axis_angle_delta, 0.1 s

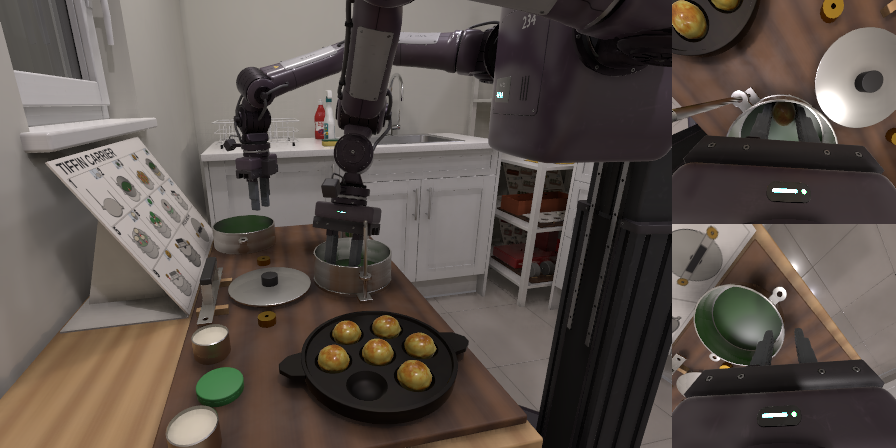R 625 -269 874, 0 0 -100, -43 -90 0, 30. L 425 41 828, 13 24 -96, 88 -47 0, 33. Base. Camera 428 645 1115, 1 -95 -31, -100 0 -2

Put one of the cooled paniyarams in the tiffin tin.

right position: 0.0 0.0 0.0
left position: -0.2 -0.5 0.3; rotation: -0.63 0.78 -0.07 0.1; gripper: 3.1
base: 0.0 0.0 0.0
